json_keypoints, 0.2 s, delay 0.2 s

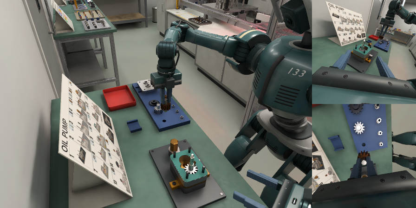R 429 -212 146, 1 0 -100, -100 2 -1, 15. L 395 219 138, 45 -88 -13, -89 -45 -1, 75. Base. Camera 725 447 631, -29 -76 -57, -93 37 -2
{"right": {"points": [427.6, -212.3, 265.5, 446.4, -212.2, 145.7, 411.0, -211.5, 145.4]}, "left": {"points": [340.8, 325.1, 154.1, 352.4, 197.6, 137.7, 437.1, 240.6, 138.2]}, "base": [0.0, 0.0, 0.000]}

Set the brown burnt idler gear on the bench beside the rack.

{"right": {"points": [426.0, -223.2, 233.1, 440.9, -223.4, 113.2, 412.8, -222.8, 113.0]}, "left": {"points": [340.6, 325.5, 153.8, 352.3, 198.0, 137.5, 436.9, 241.2, 137.9]}, "base": [0.1, 0.1, 0.000]}
